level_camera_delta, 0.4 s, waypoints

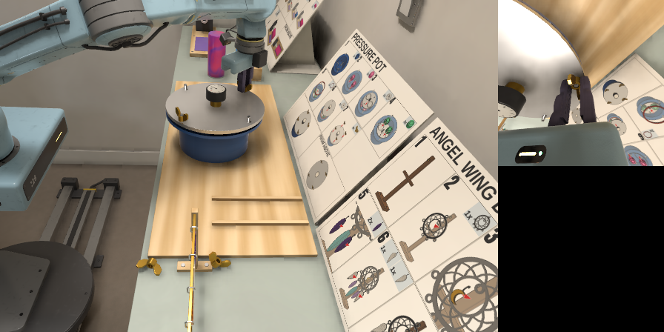R 29 412 874, 0 100 0, 61 0 79, 14. Base. Camera 549, 5 60 79, 100 -8 0

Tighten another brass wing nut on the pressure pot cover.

R502500498500535500486 B500500500
